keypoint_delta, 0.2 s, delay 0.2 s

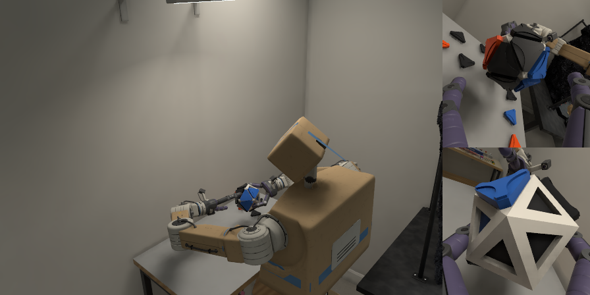R 82 850 1452, -88 14 -45, -46 -39 80, 87, tips 0 -51 146, 0 53 145. L 1 836 1402, 84 14 52, 43 -75 -50, 126, tips 0 75 146, 0 -74 147. Base. Camera 1020, -2 38 93, 100 5 0

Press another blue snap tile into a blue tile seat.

R500500500493493512507505489t500527499i500451490 L542507529500498498503499499t500500500i500500500 B500500500
